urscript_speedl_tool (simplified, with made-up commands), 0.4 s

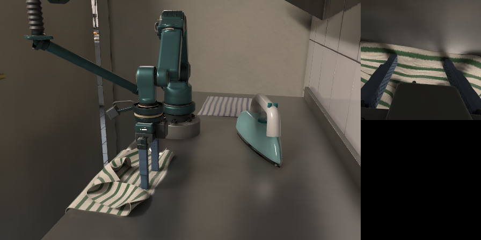R -70 365 698, 0 100 0, -18 0 -98, 79. Camera 379, 0 31 95, 100 0 0

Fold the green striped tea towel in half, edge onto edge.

speedl(in_tool([-0.049, -0.009, 0.000, 0.00, -0.01, -0.05]), a=5)
rq_move(4)
